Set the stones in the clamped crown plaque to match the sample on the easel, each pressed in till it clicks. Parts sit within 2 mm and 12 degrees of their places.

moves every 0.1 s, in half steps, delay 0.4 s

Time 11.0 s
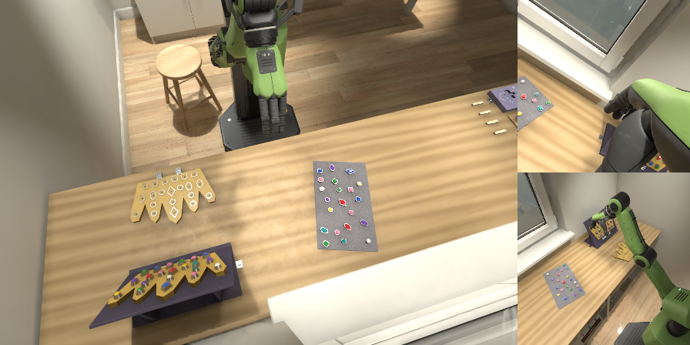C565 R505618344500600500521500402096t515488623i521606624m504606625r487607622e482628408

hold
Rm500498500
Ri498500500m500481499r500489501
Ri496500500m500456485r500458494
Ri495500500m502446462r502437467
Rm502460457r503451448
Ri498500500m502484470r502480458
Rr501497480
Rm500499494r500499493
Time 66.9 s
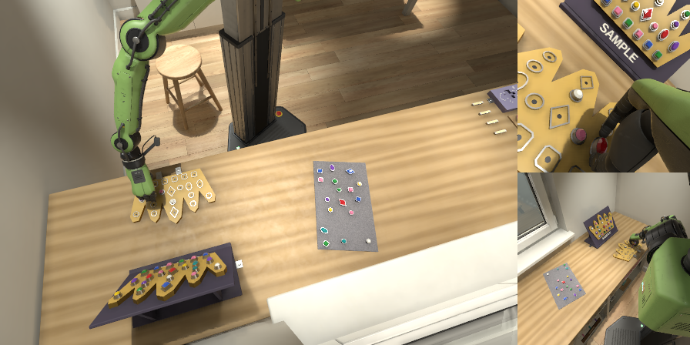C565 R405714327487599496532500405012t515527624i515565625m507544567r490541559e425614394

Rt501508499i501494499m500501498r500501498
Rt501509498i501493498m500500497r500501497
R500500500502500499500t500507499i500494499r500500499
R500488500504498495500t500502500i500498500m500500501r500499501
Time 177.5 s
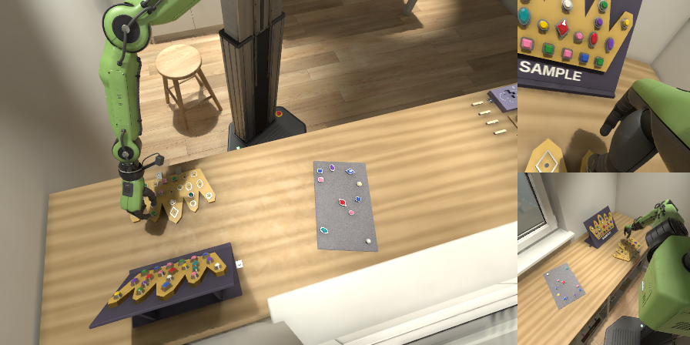C565 R415699307509599495479497402016t515525625i515568625m507543574r490540566e426600383

R599512483489468515500
R604510487489466515500
R608506489487466517500
R609504493487468517500
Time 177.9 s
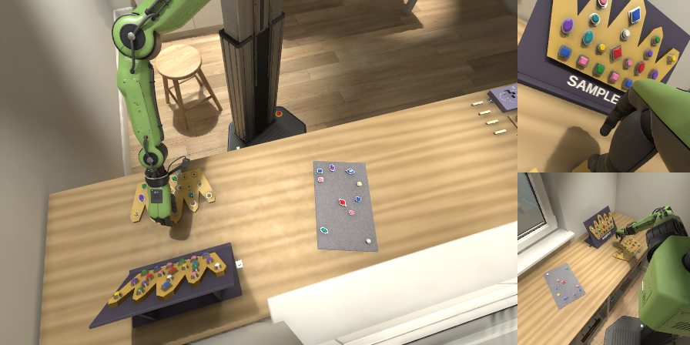C565 R437703302498599486506486401016t515525625i515568625m507543574r490540566e428608384

R610506499489468515500
R610506505488468514500
R610508509488470514500
R610506512489472513500
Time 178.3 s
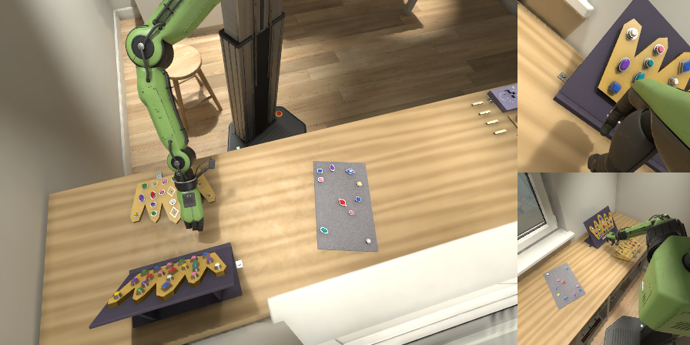C565 R456705299491597478529481406016t515525625i515568625m507543574r490540566e433618386

R611506516490474510500
R610504519490476510500
R610502519491478509500
R610502519491480509500
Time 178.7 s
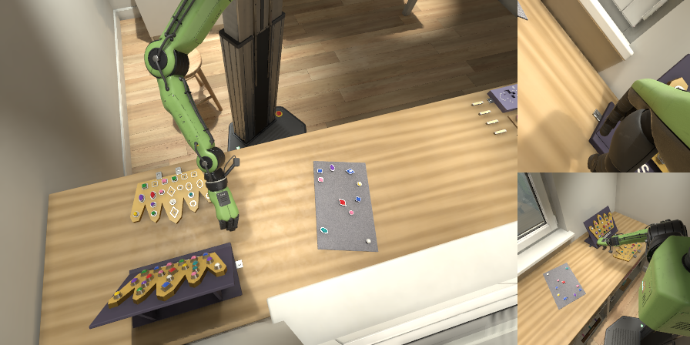C565 R482707300487593466553477418016t515525625i515568625m507543574r490540566e440630390

R608502520493480507500
R611502523495482506500
R610502526496484505500
R610504526499486506500
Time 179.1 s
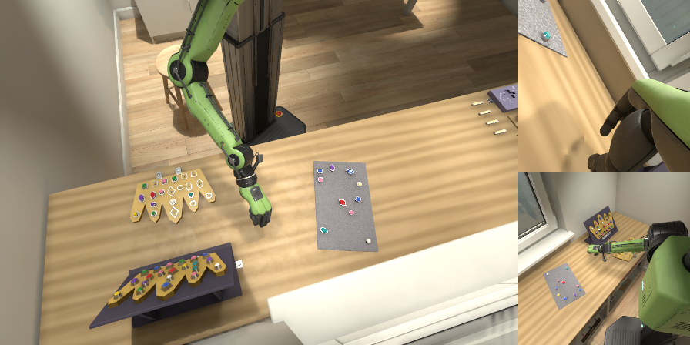C565 R503707303487590458565476428016t515525625i515568625m507543574r490540566e452642393

R610504526499486506500
R611502523502486506500
R611500523505488504500
R610498526508490504500
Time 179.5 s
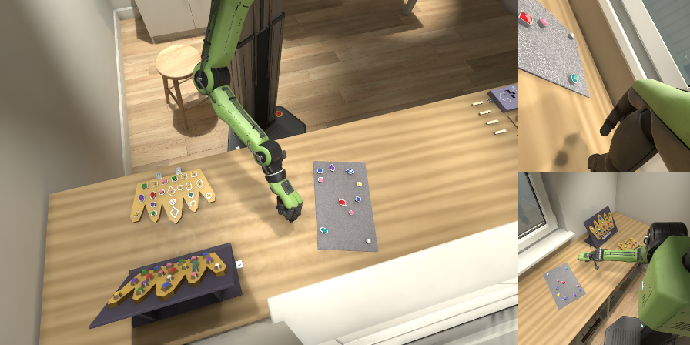C565 R529708308488588453576478439016t515525625i515568625m507543574r490540566e469651397

R609500532511488505500
R611500533514488505500
R609502532516488505500
R602502532517490507500
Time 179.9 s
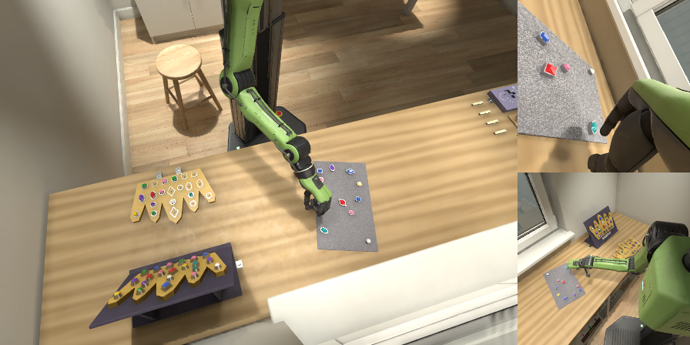C565 R552708312489589455582483445016t515525625i515568625m507543574r490540566e488656399

R591506533517490507500
R573506529517490507500
R554506523514492505500
R532502514508496504500
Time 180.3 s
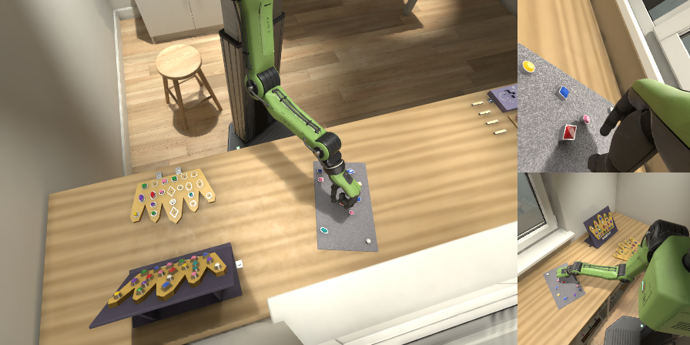C565 R575708319488593464587492451016t515525625i515568625m507543574r490540566e508655399

R513502508
R504500502
hold
hold
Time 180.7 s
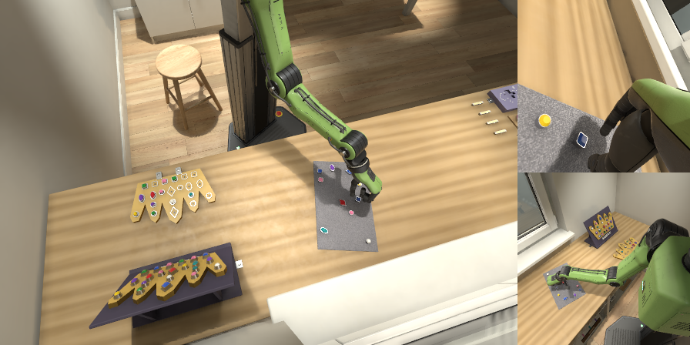C565 R586710324486595472590500455016t515525625i515568625m507543574r490540566e519651397

R499508498
R496524495
R496532495
R499528496t500502500
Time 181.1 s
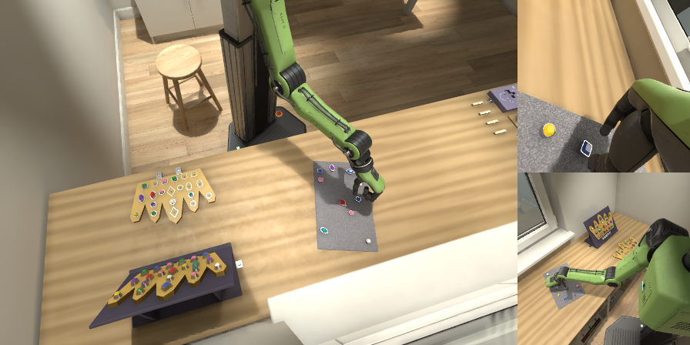C565 R587710324486595473590501456016t515525625i515568625m507543574r490540566e520651396

R500520500t500504499i500498499
R500514500t500508499i501494499m500500497r500500498
R500508500t500502500i500499500m499500500r501500500
Rt500504499i500496500m500500499r500500499
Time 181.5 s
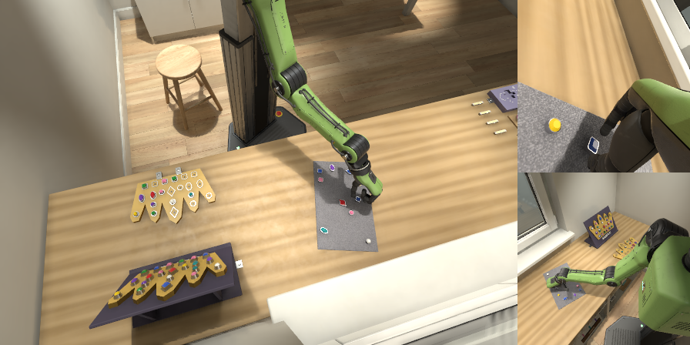C565 R586716323486595473590501456015t515526624i515568625m507543574r490540566e521650395

Rt500503499i500496499m500500497r500500497
Rt500504499
Rt500504499i500496499m500500497r500500497
R500502503t500502500i500498500m500500497r500500497
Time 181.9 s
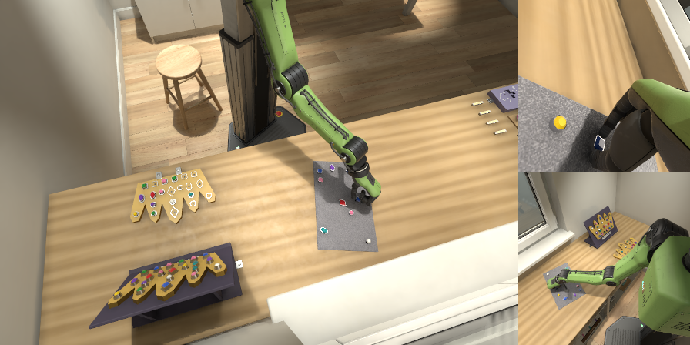C565 R586717323486595473590501456008t515531624i516565625m506543573r490540565e521650395

Ri500499500m500500497
Rr500501498
R500500500t500502500i500498500
Rt501503499i501497499
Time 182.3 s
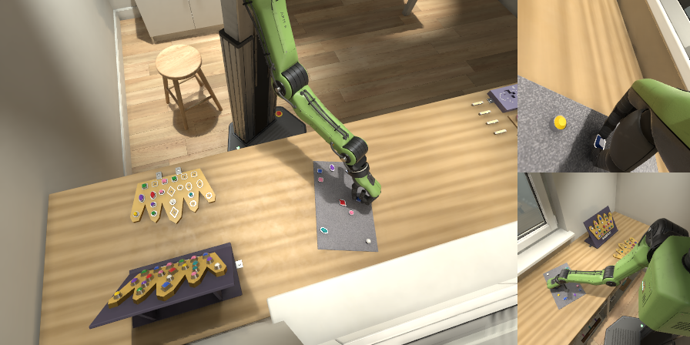C565 R586717323486595473590501456005t515533623i515563624m507544568r490541560e521650395

Ri501497500m500501500
Rt500501500i500498500
Rm500500501r500500501
R500490500t500502500e500492500
R500474500e500474500
R500456500t500503499i500497499e498460501
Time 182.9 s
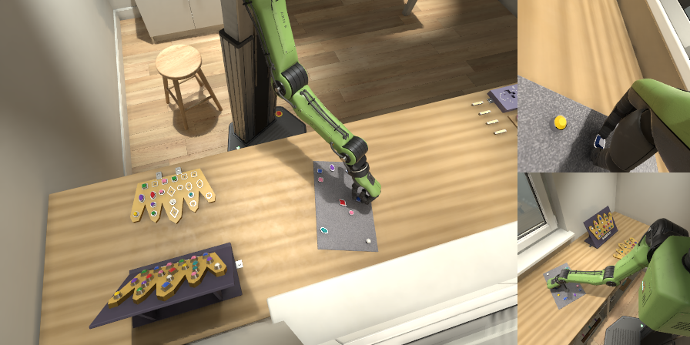C565 R586717323486595473590501456005t516534623i516563625m507544566r490542559e521650395

R500448500e498456501
R500448500e498458501
R500454500e498458501
R500464500m500500501e500458500
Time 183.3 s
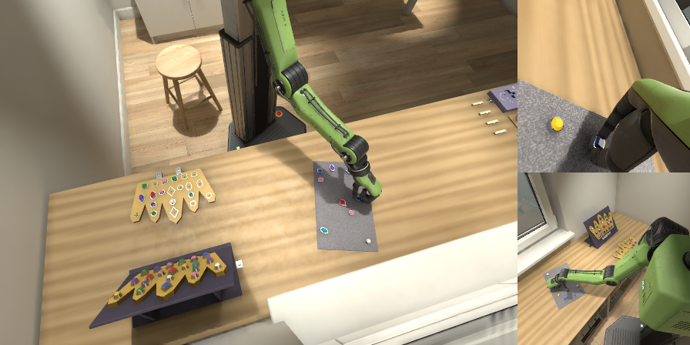C565 R586711323486595473590501456005t515533624i515563625m507544567r490542560e521645395

R500478500e503462498
hold
hold
hold
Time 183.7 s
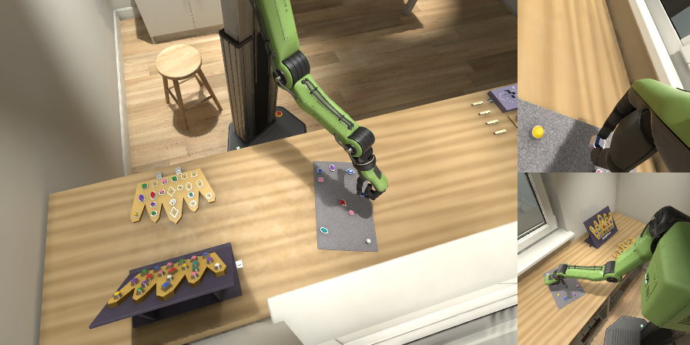C565 R586702324486595473590501456005t515533624i515562625m507544567r490542560e521636395

hold
hold
R484504499499502498500
R465508493497506500500
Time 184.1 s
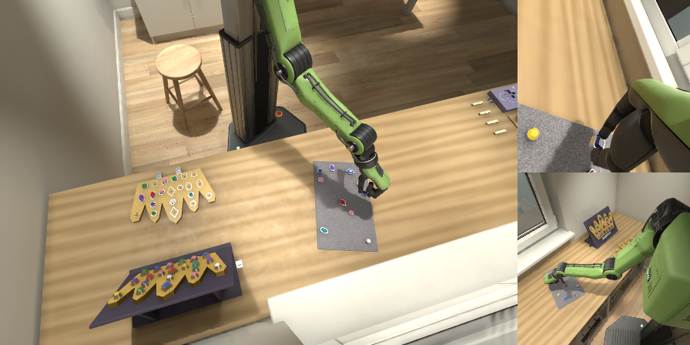C565 R586701323486595473590501456005t515533624i515563625m507544568r490542560e521634395

R443512489496510498500
R428512486495514496500
R412516487495514496500
R405516485493514497500
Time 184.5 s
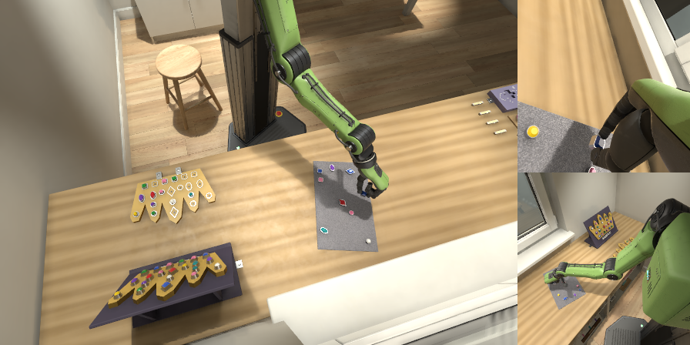C565 R582702322485595472588500453005t515533624i515563625m507544568r490542560e518635396

R401516486493516497500
R401512486496516498500
R399508487496514498500
R399506489493514497500
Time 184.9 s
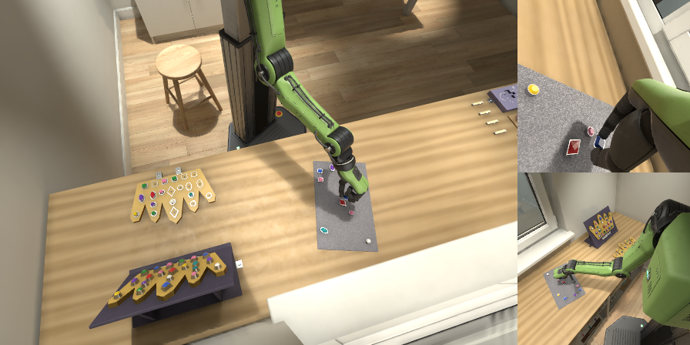C565 R563705320484594470583496444005t515534624i515563625m507544568r490542560e505639398

R395508492495512496500
R395506492496512498500
R395502492497512500500
R395500492499512498500
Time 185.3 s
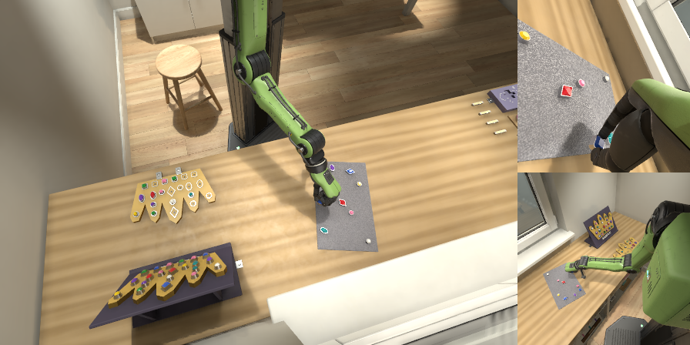C565 R542707318483593468576492436005t515534624i515563625m507544568r490542560e488640400

R396500493498512497500
R399500494499510498500
R398498495499510498500
R398498495500510497500
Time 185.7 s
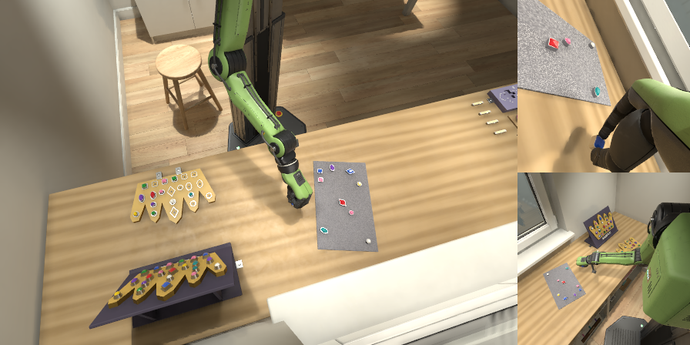C565 R519708316482593468570489429005t515534624i515562625m507544568r490542560e470637401

R397498498502510499500
R398498499503510500500
R400496498504510499500
R403496499503510498500
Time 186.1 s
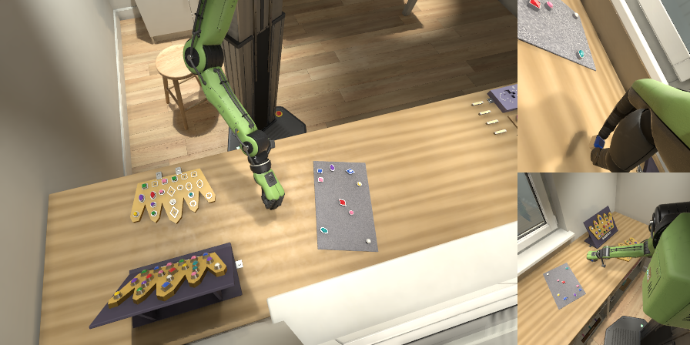C565 R500708316481593469565488425005t515534624i515562625m507544568r490542560e455630400

R401496500504510499500
R399496504506510501500
R400496508507510500500
R399498511507510500500
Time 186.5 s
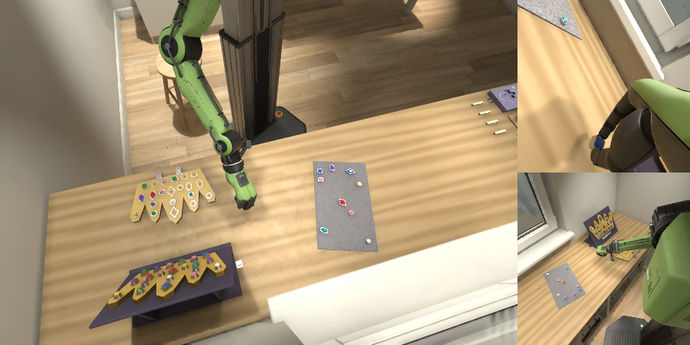C565 R479707316480594472559489420005t515534624i515562625m507544568r490542560e442621399

R399500514507510500500
R401502517507512500500
R402500522509512499500
R400498526509514499500
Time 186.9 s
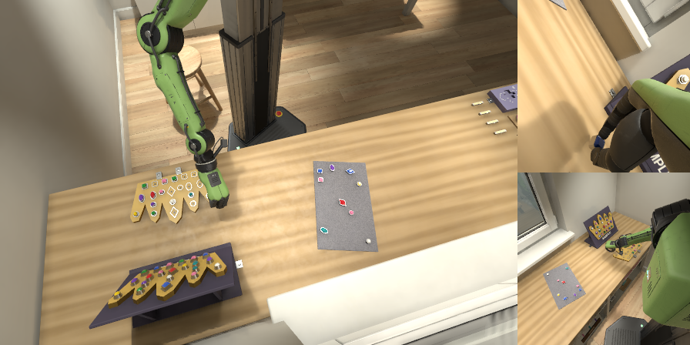C565 R455706318479596479553493415005t515534624i515562625m507544568r490542560e434611397

R401498527510514500500
R403498530508514501500
R407500535507514500500
R409502541507516500500
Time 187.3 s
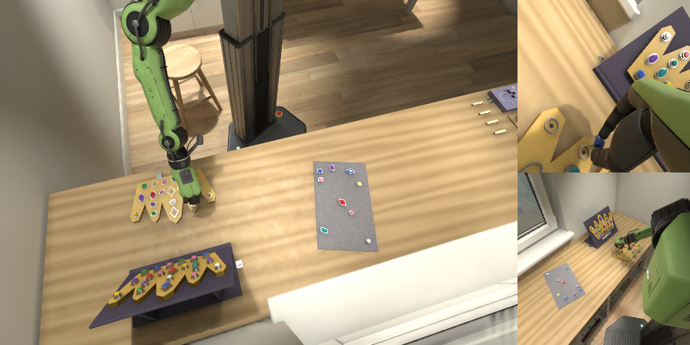C565 R436706322479597487546498411005t515534624i515562625m507544568r490542560e429604396

R417504543507516500500
R428504540506516501500
R446506534504514499500
R464506526502510499500
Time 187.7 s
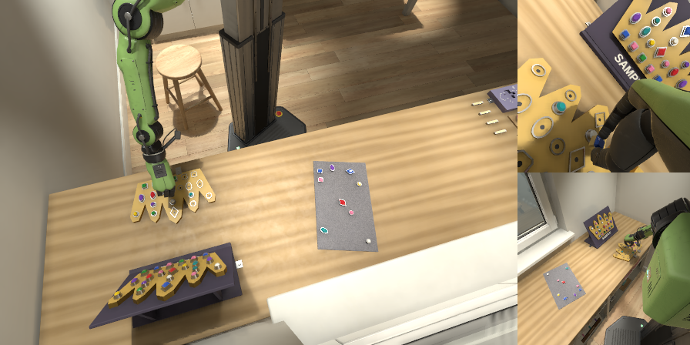C565 R416707330478597495536503407005t515534624i515562625m507544568r490542560e426601397

R482504513
R495502504
hold
hold
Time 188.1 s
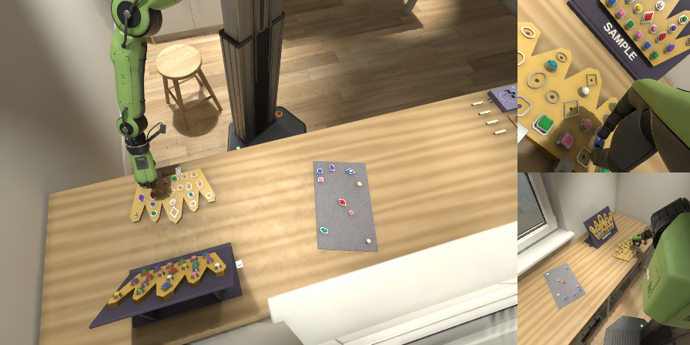C565 R404708337479598500527506404005t515534624i515562625m507544568r490542560e425602400

R498510501497498502500
R498520501495496504500
R501522502495498504500
R500518500
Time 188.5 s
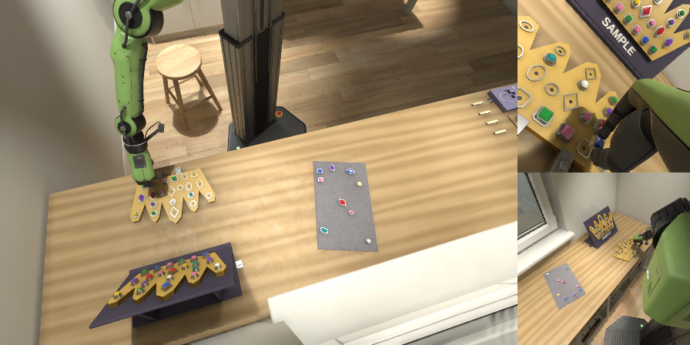C565 R403708338478598500526506404005t515534624i515562625m507544568r490542560e426602400

R500516500497502502500
R500514500
R501512502500500503500
R501508502500500503500
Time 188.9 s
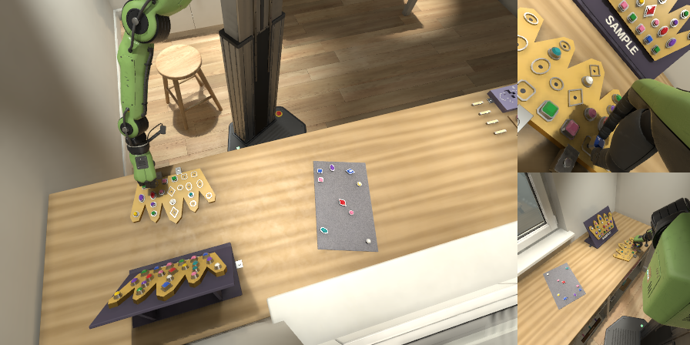C565 R403713338476597497527503404005t515534624i515562625m507544568r490542560e429608401

R500506500
R498506501
R498506501500500500500
Rt500503500
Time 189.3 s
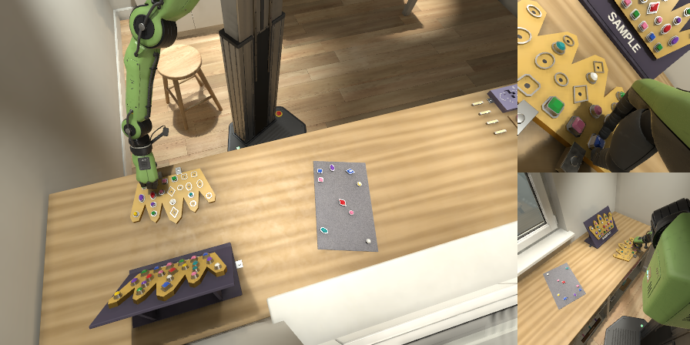C565 R403715338475597496527503404004t515534623i515562625m507544568r490542560e432611401

Rt500504499i501497499m500500499
Rt500506499i501496500r500500499
R500504503t500504499i501497500
R498492501503500498500t500501500i500499500
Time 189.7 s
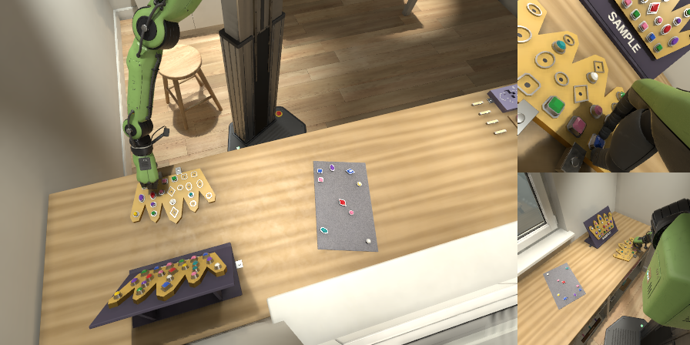C565 R403715338474597495527502404005t515533624i516562624m507544568r490542560e433612401

R502478496505500496500t500499500i500501500m500500501r500500501
R515464477504502495500t500498500i500501499r500500501
R535458460500506493500t500496500m500500502r500500502
R558466448497510492500t500496500i500502500m500500502r500499504
R577480442495512494500t500495500i499504501m499501503r500499504
R589492443493514493500i499504501m499501503r500499504
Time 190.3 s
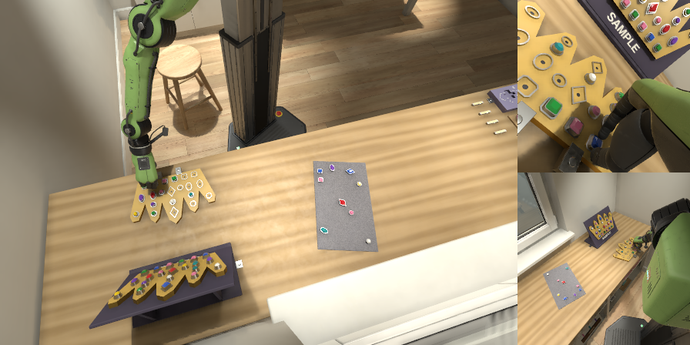C565 R403712337476597497527504404005t515533624i516562625m507543567r490542559e428607400

R596496448491514494500m500500502
R599500456491514494500m500500502
R601500459491516494500m500500502r500500501
R603500462493516493500m500500502
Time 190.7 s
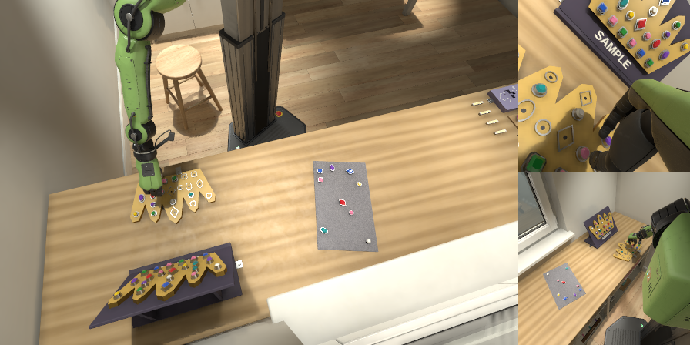C565 R419706324481598495518499402013t515527624i515566625m506544571r490540564e428603396

R605498464494516492500
R603500468496516491500m500500501
R603500472496518491500
R604500474497518490500
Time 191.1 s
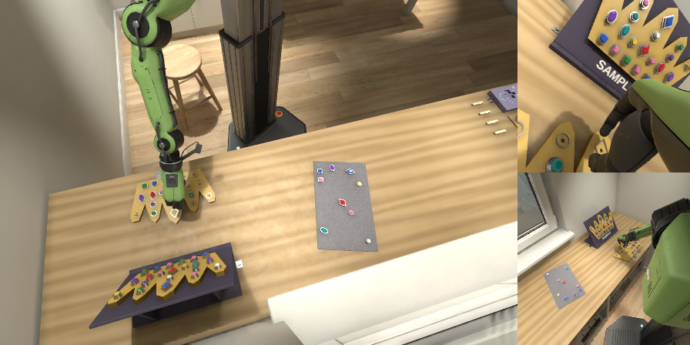C565 R438706316484598492508493401014t515527624i515567625m506544573r490540566e433609394

R607500474500518490500
R609504473502518489500
R607504474505518486500
R597504474506516488500
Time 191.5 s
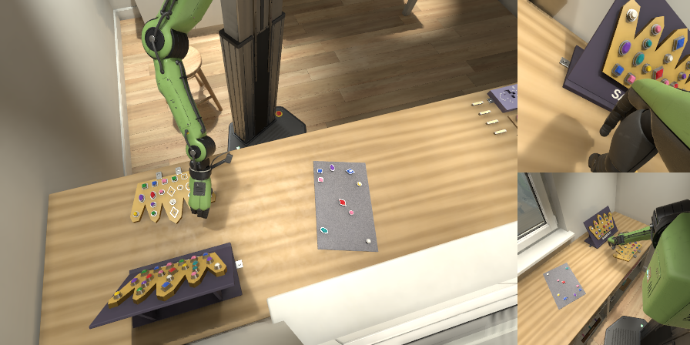C565 R460706309490599490494490401014t515527624i515567625m506544574r490540566e443619393

R583504475506514491500
R562502477505512494500
R542500482504508495500
R520500490
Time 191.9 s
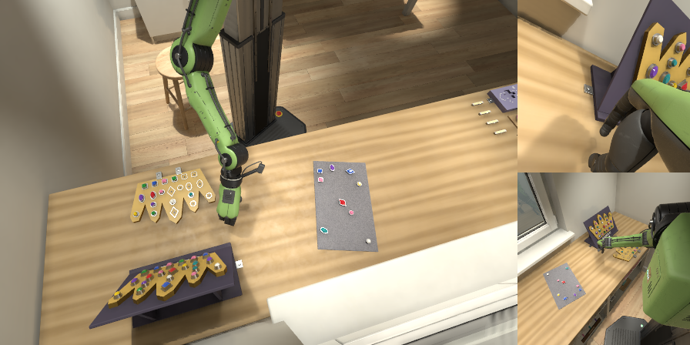C565 R483707304497600494480493402014t515527624i515567625m506544574r490540566e459628389

R506500498
hold
hold
R500500500500502500500
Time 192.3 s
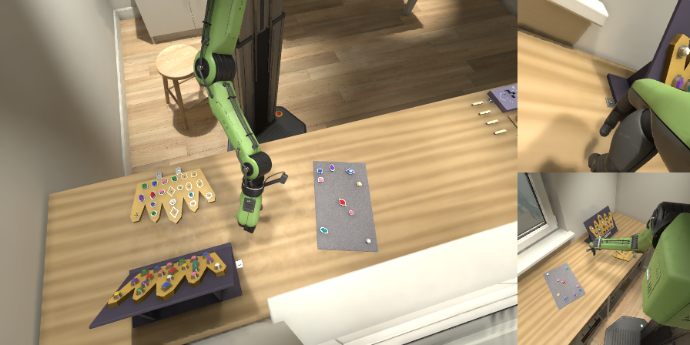C565 R495707299502600498473498404014t515527624i515567625m506544574r490540566e469630385

hold
R500500500500500500500 B500500504
B500500514
B500500529
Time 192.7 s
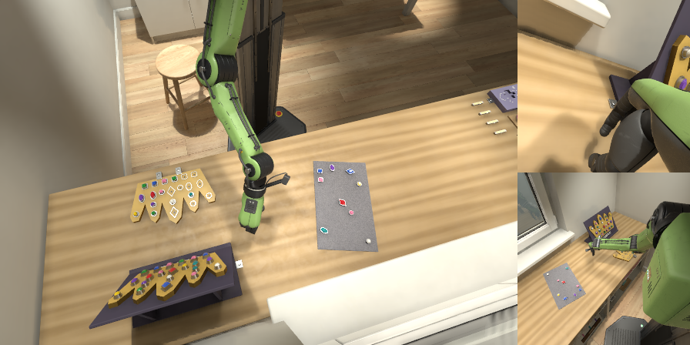C565 R495707299502600498473498404014t515527624i515567625m506544574r490540566e469630385

R503498500 B500500545
R504498499 B500500558
R504500499 B500500566
R503500500 B500500572
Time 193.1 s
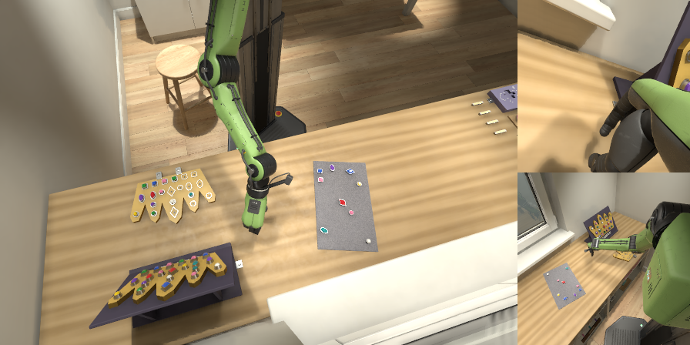C565 R504707299502600498478498402014t515527624i515567625m506544574r490540566e473630384

B500500574
B500500572
B501500566
B501500558
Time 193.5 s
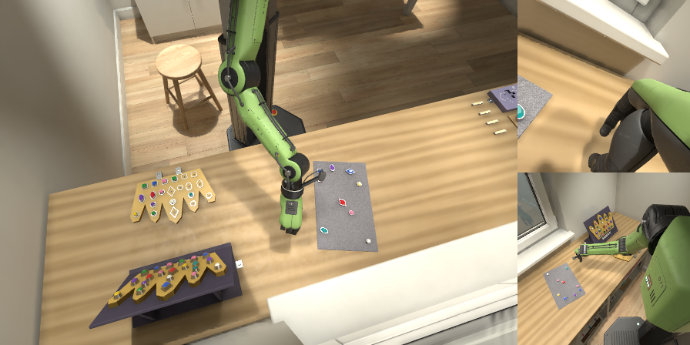C565 R534707300503600498495498400014t515527624i515567625m506544574r490540566e490630378

B500500547
B500500533
R497498500 B500500517
R497500500
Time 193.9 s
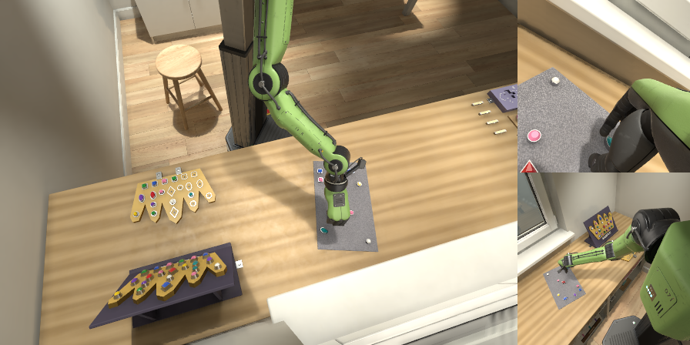C565 R567707307503600499515498401014t515527624i515567625m506544574r490540566e508630375

R497502500
hold
hold
hold
